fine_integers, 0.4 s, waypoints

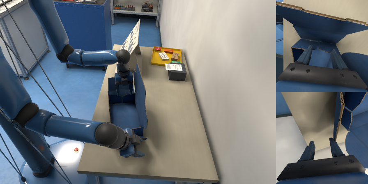R 561 -254 989, 53 29 -80, -16 96 24, 50. L 476 114 962, 5 -10 -99, 98 18 3, 63. Base. Camera 515 -675 1677, 4 75 -67, 100 1 6
56058,-25351,98943,-1199,25283,3708,4988,47622,11373,96217,19502,23292,-685,6251,0,0,0

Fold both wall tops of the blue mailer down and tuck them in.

54550,-16946,99452,89,24870,7750,5016,47376,11370,95595,19562,23354,-814,6234,21,1,-3
